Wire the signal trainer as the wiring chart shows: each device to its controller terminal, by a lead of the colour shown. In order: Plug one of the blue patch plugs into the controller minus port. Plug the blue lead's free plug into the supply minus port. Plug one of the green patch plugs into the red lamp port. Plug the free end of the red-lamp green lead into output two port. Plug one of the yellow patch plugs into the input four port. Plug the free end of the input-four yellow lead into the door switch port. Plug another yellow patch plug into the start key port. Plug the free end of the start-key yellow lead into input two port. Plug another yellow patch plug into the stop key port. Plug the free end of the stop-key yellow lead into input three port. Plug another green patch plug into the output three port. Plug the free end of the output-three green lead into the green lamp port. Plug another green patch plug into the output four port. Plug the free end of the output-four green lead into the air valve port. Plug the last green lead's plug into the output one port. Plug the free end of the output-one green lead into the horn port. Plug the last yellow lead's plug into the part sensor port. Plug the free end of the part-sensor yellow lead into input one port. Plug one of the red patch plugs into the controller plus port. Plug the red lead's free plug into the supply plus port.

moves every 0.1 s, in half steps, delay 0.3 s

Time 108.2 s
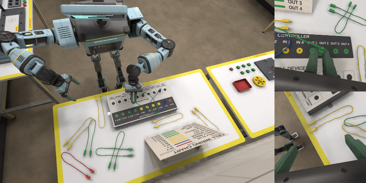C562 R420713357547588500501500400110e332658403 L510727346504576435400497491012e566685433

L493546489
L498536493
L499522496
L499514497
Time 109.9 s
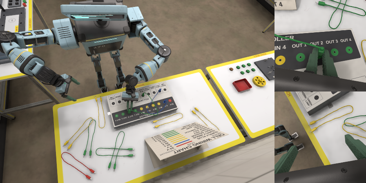C562 R420714357547588500501500400110e332658403 L505745339498572430400500503012e562696429

L500504500
L500506500
L499504502
hold
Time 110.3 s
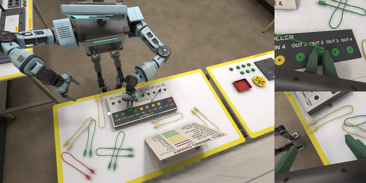C562 R420714357547588500501500400110e332658403 L505745339498572430400500503012e562697429

hold
L499506502
L499512502
L499516502
L499516502
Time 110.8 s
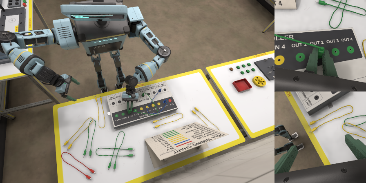C562 R420714357547588500501500400110e332658403 L505746339498571430400500503012e562697430

L499518502
L500522500
L500524500504500499500
L500522500
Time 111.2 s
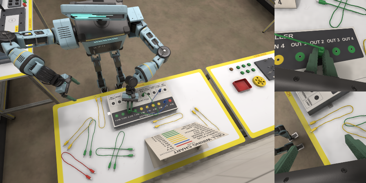C562 R420713357547588500501500400110e332658403 L505747339498571429400500503012e562698430

L500522500
hold
hold
L500512500
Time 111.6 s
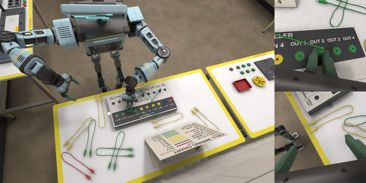C562 R419713358547588500501500400110e332658403 L505748339498571429400500503012e562699430

L500504500506500502516
hold
L501500498
hold
hold
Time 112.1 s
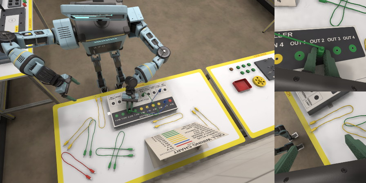C562 R420714357547588500501500400110e332658403 L505749339498572430400500503028e562699429

hold
L500492506
L500484513
L500472519
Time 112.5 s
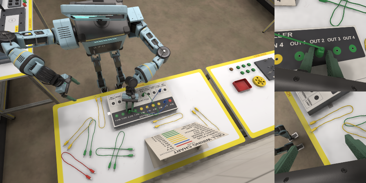C562 R420713357547588500501500400110e332658403 L505749339498572431400500503028e561698429

L500464525
L505454529503496503500
L509450532508490509500
L514450528513484513500
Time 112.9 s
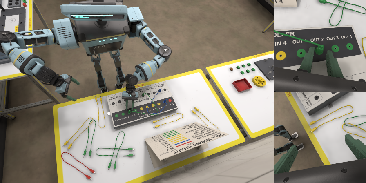C562 R420713357547588500501500400110e332658403 L505744342498572431400500503028e563697430

L518454523517480518500
L518458516519480521500
L518460516519478521500
L518462516519478519500
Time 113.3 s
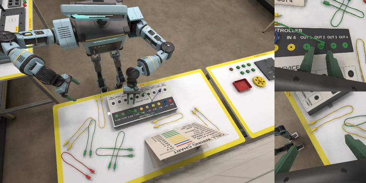C562 R420713357547588500501500400110e332658403 L507734348498577436400492494028e567691433

L520462515519478519500
L520464515519478521500
L521464513519478521500
L522470511519478521500
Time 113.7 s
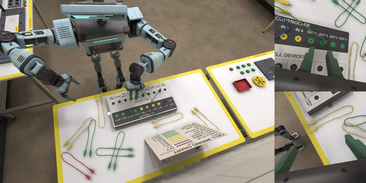C562 R420714357547588500501500400110e332658403 L511725352496585447405480476028e569686435

L522476509519478521500
L525484508519478521500
L527486507519478521500
L525490506519480521500
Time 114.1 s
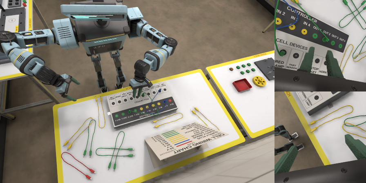C562 R420714357547588500501500400110e332658403 L516718355490590458415470457028e570683436

L525492506519480519500
L528494505519478519500
L528494503519478521500
L528498503519478521500
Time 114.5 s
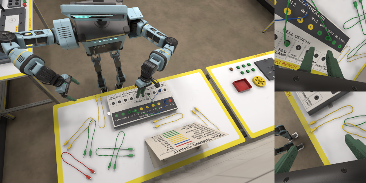C562 R420714357547588500501500400110e332658403 L522715356480593470430465437028e571683437

L528500503519478521500
L528500503519478521500
L528498503519478521500
L528498503519478519500
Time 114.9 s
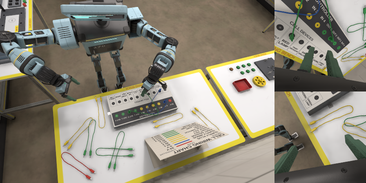C562 R420714357547588500501500400110e332658403 L528714357470593479448466422028e571684438

L529498501519478519500
L529500501519478521500
L529500501519478521500
L529498501519478519500
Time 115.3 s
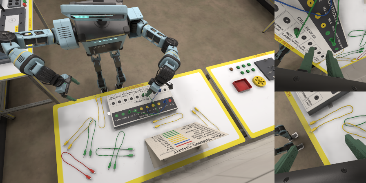C562 R420714357547588500501500400110e332658403 L534713357460591486464471411028e572685438

L528498498517478518500
L528498498517478520500
L529498501519478521500
L527498500517480518500
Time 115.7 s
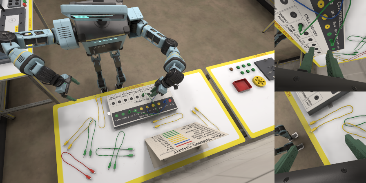C562 R420714357547588500501500400110e332658403 L540713358449586491484480403028e571686437

L521498500514484515500
L517498499513486513500
L517498499511488512500
L513498500508490509500
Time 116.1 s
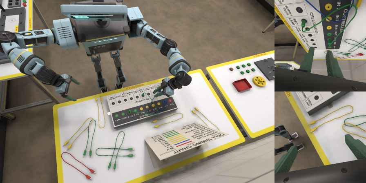C562 R420714357547588500501500400110e332658403 L546713357438578493501492400028e570687436

L508500501504494506500
L504500499503496503500
hold
hold
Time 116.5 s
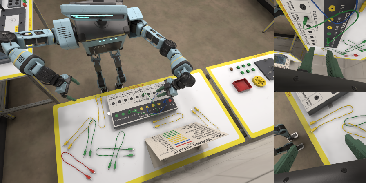C562 R420714357547588500501500400110e332658403 L550712357433574493510500401028e569687435

hold
B504500500
B516500500
B531500499
B545499499
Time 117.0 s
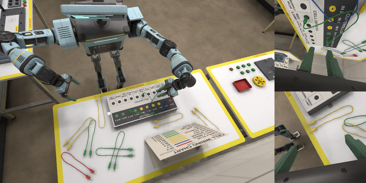C562 R420714357547588500501500400110e332658403 L550712357432573493511501401028e569687435

B552499499
B553499500
B547500500
B535500499
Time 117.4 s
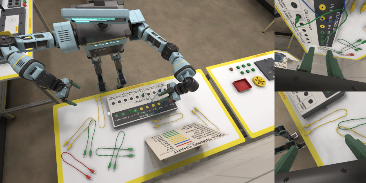C562 R423713346547588500500500400110e335658392 L553712346432573493511500401028e572687423

B518500499
L498496508498500499500
hold
hold
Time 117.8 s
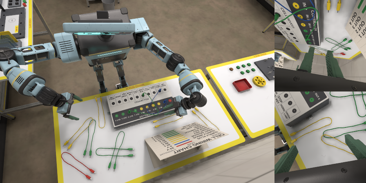C562 R430714325547588501500501400110e342658371 L560713324432573494511501401028e579687402

hold
hold
hold
hold
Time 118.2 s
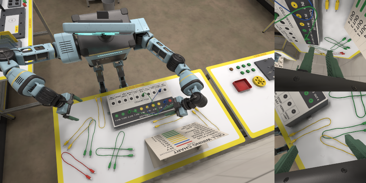C562 R429713326547588500500500400110e342658372 L559712326432573493511500401028e579687403

L500514500500500500503
L501530498
L500546500501500498497
L500554500
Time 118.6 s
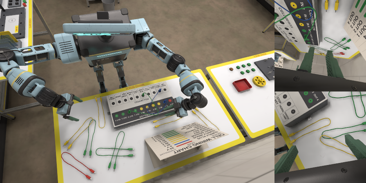C562 R429713326547588500500500400110e342658371 L560712325432573493511500401028e579687403

L500568500499502497500
L498576499499502497500
L498578499
L498576499501500498500
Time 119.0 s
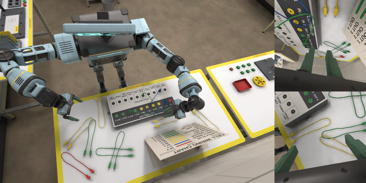C562 R429714326547588500500500400110e342658371 L560721325433574493511501401026e580692404

L497572501
L495566503
L495556503
L496544501
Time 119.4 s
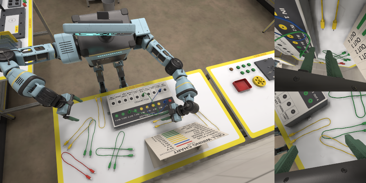C562 R429714326547588500500500400110e342658371 L559738325434575494510500400026e579699404

L497530501
L497520501
hold
hold
